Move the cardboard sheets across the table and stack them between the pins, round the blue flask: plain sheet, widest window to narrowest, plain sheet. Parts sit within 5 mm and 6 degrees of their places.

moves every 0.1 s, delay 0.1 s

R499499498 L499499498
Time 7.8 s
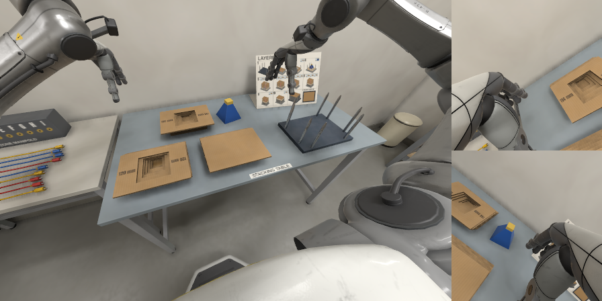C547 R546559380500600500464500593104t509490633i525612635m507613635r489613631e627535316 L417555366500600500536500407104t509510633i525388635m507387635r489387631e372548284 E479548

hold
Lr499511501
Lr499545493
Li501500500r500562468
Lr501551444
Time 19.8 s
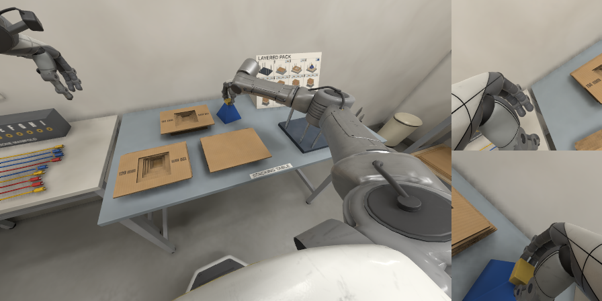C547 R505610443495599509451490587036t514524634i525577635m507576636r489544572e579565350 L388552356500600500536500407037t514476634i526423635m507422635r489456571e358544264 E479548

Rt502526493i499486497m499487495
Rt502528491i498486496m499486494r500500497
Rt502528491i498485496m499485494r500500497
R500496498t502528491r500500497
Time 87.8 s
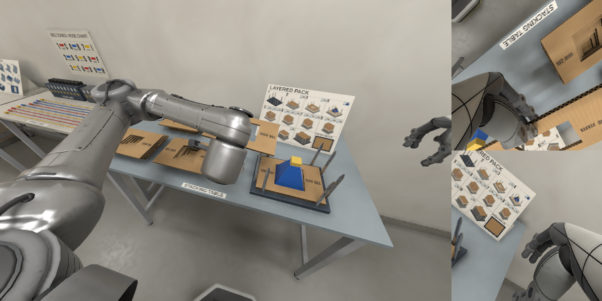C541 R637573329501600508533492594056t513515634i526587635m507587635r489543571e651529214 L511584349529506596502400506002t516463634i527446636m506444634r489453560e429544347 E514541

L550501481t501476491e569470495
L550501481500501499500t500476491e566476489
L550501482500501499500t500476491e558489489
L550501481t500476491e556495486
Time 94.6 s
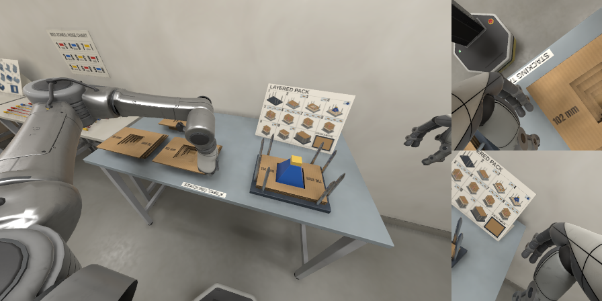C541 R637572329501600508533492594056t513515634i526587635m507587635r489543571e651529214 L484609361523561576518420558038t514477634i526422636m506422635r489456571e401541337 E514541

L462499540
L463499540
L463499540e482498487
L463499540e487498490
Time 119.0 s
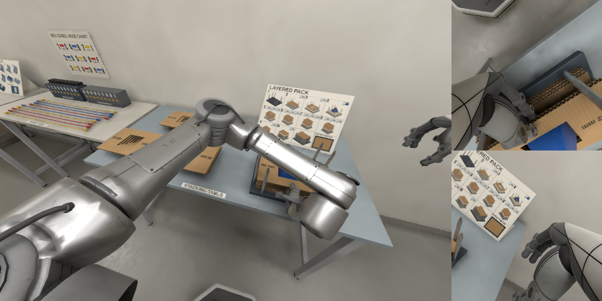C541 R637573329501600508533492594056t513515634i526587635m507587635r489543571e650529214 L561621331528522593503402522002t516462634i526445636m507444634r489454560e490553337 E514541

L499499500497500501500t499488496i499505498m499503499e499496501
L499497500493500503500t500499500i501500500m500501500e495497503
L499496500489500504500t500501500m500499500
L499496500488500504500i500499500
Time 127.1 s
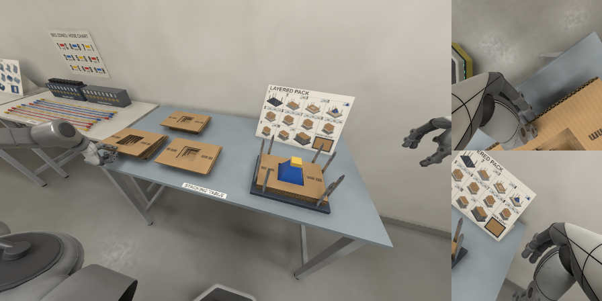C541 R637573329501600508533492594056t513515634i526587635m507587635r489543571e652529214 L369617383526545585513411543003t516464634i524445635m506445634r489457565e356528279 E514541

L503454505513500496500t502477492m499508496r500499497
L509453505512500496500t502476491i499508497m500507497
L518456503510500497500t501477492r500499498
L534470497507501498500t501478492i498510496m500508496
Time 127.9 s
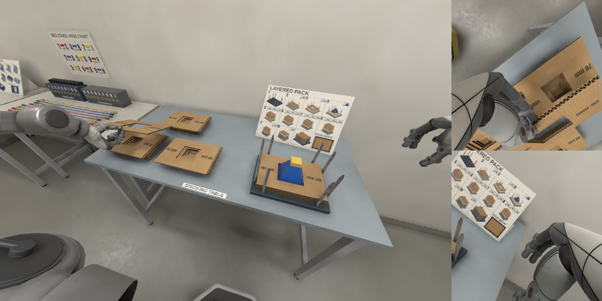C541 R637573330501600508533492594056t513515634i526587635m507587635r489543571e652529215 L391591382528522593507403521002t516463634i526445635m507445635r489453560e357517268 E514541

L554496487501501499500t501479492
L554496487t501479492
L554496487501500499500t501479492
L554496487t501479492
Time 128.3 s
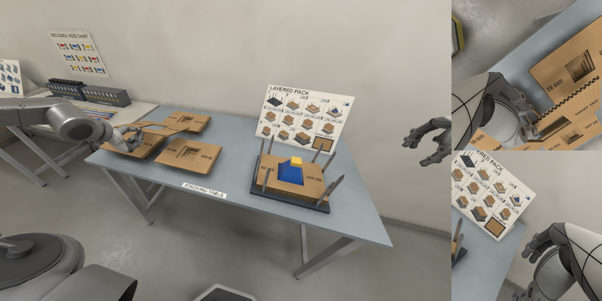C541 R637573330501600508533492594056t513515634i526587635m507587635r489543571e652529215 L414589377529521593506402520002t516463634i526445635m507445635r489453560e357519272 E514541

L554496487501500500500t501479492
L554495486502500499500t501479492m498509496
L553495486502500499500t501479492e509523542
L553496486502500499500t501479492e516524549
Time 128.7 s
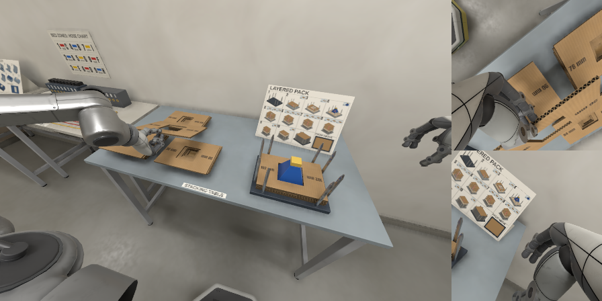C541 R637573330501600508533492594056t513515634i526587635m507587635r489543571e651529214 L437587371529518594505402518002t516463634i526444635m506445635r489453560e358527284 E514541

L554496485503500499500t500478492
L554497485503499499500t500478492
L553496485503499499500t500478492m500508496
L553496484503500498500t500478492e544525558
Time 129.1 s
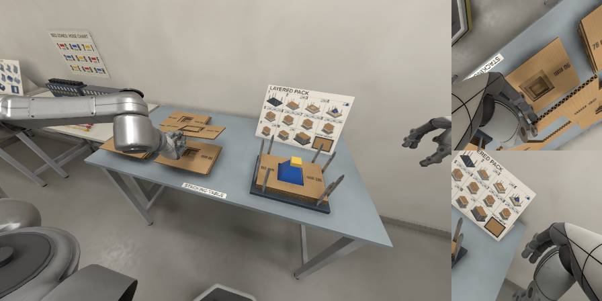C541 R637573329501600508533492594056t513515634i526587635m507587635r489543571e651529214 L460586365529514595504401514002t516463634i526444635m506445635r489453560e366538306 E514541

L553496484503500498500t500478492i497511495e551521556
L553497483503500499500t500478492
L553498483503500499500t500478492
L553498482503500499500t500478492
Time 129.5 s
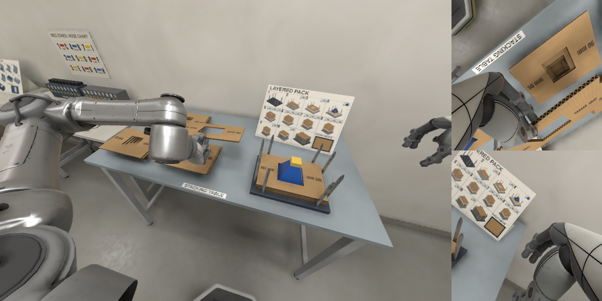C541 R637573329501600508533492594056t513515634i526587635m507587635r489543571e651529214 L482585359529510595502401510002t516463634i525445635m506445635r489453560e388547330 E514541

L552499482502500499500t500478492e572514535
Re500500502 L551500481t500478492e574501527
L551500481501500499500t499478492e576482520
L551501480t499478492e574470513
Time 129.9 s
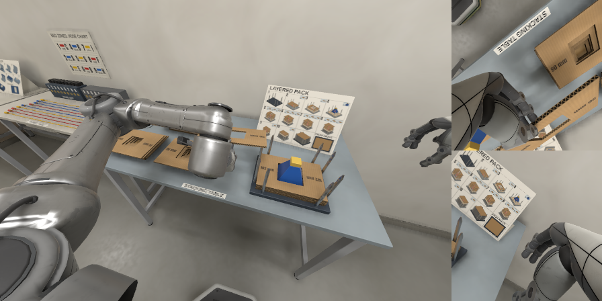C541 R637573329501600508533492594056t513515634i526587635m507587635r489543571e651528214 L505585351529507595501400507002t516463634i525445635m506445635r489453560e418552345 E514541

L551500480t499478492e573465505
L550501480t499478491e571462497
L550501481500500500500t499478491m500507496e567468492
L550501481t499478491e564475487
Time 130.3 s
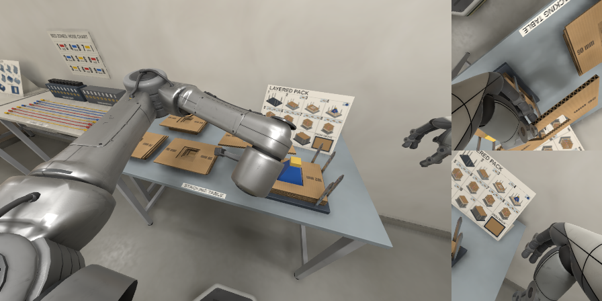C541 R637574329501600508533492594056t513515634i526587635m507587635r489543571e651528214 L527585343529506596501400506002t516463634i525445635m506445635r489453560e450538348 E514541

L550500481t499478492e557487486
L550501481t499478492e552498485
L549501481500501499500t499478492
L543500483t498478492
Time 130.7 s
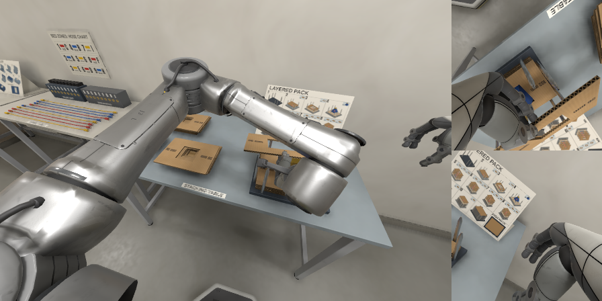C541 R637574329501600508533492594056t513515634i526587635m507587635r489543571e650529214 L549586336528506596501400506002t516463634i525445635m506445635r489453560e476531342 E514541

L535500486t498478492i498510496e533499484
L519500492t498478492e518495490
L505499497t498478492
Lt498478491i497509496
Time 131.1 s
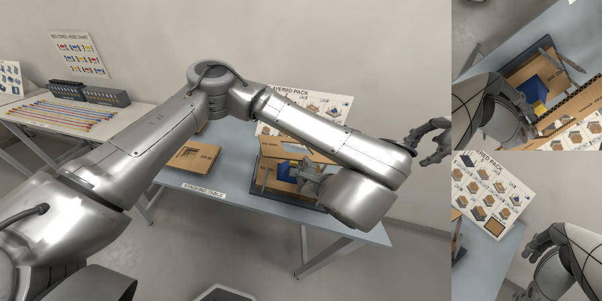C541 R637574329501600508533492594056t513515634i526587635m507587635r489543571e650529215 L561587331528506596500400506002t516463634i526446635m507445635r489453560e490531335 E514541

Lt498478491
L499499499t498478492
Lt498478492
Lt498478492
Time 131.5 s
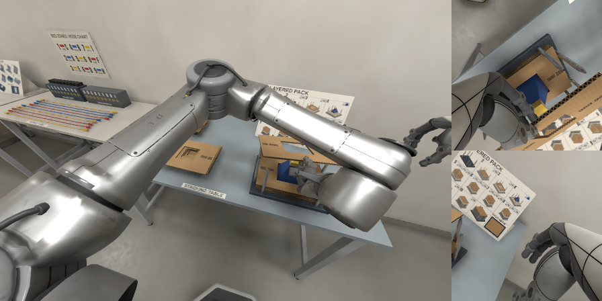C541 R637574329501600508533492594056t513515634i526587635m507587635r489543571e650529214 L561587331529506596500400506002t516463634i526445635m507445635r489453560e491531335 E514541

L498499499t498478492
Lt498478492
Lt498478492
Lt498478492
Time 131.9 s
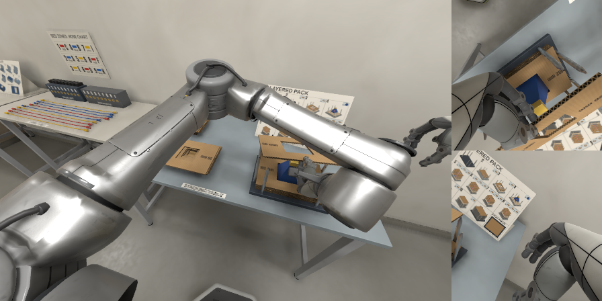C541 R637574329501600508533492594056t513515634i526587635m507587635r489543571e650529214 L561587331529506596500400506002t516463634i526445635m507445635r489453560e491531335 E514541

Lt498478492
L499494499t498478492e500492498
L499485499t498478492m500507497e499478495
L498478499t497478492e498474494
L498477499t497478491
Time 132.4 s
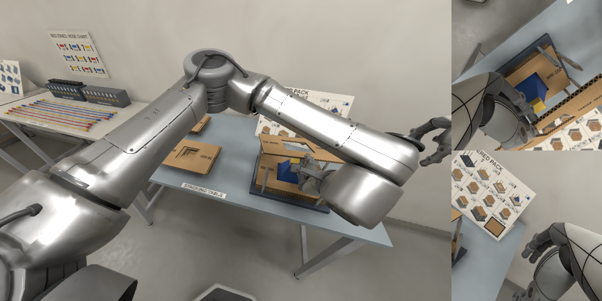C541 R637573329501600508533492594056t513515634i526587635m507587635r489543571e650529214 L561583331529506596500400506002t516463634i526445635m507444635r489453560e490527334 E514541

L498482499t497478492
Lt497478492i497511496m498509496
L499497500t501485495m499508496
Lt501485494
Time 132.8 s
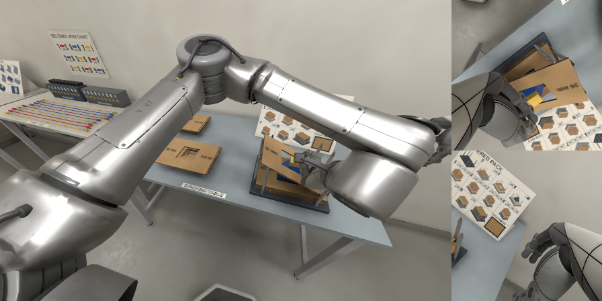C541 R637574329501600508533492594056t513515634i526587635m507587635r489543571e650529214 L561577331529506595500400506000t518455632i526447635m506449634r489453560e489521333 E514541

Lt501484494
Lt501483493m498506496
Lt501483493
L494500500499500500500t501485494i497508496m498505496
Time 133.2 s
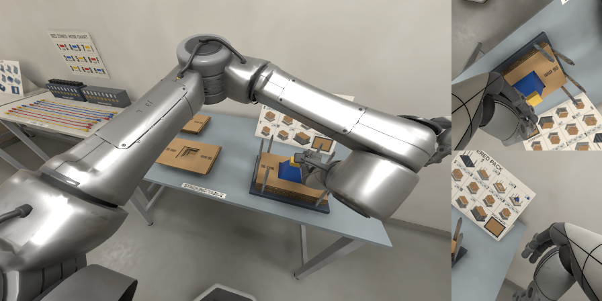C541 R637574329501600508533492594056t513515634i526587635m507587635r489543571e650529214 L561577331529506596500400506000t518455632i526447635m507450633r489453560e489521333 E514541

L479502501497500501500t499496498i499499499m500495500r500502503
L463504502494500502500t498513501i501484501m501480503r500503507
L450505503492500503500t496523502i503476502m500476503r500502506
L444506504490500503500i500485500m500481501r500502507
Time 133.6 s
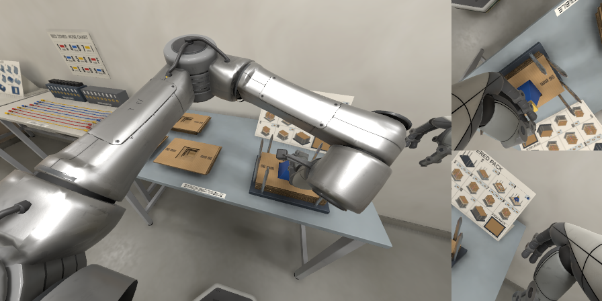C541 R637574329501600508533492594056t513515634i526587635m507587635r489543571e650529214 L551579332529512595502401512008t517461632i526437636m507437635r489456565e482521337 E514541

L443507504490500503500t498511501i499490499m500490500r500501505
L443507504490499503500t500503500i499497499e442504514
L444508505491499504500m500499500e441503510
L444510506491499504500e439506506
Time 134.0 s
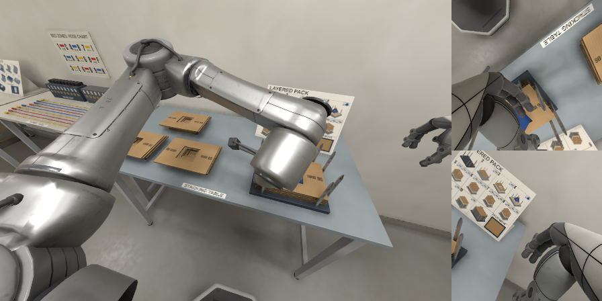C541 R637574329501600508533492594056t513515634i526587635m507587635r489543571e651529214 L527583333529527592506404526038t514477634i526423635m507422635r489457571e459523344 E514541

L444512508491499503500
L444513510492500503500
L445515511493500503500
L447517512494499502500e432510486
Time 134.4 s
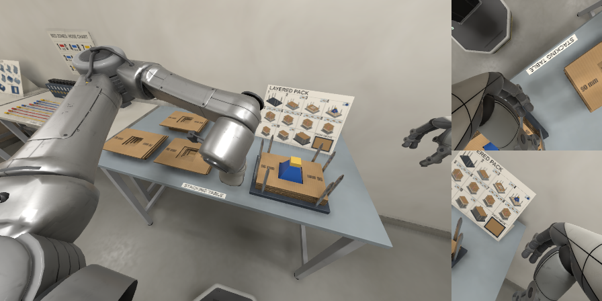C541 R637574329501600508533492594056t513515634i526587635m507587635r489543571e651529214 L504588337528539588511408537038t514477634i526423635m507422635r489457571e431526345 E514541

L448519514495499502500e433510480
L448520515495500502500e433510473
L449521515495500502500e436510469
L449520515495500502500e441507464
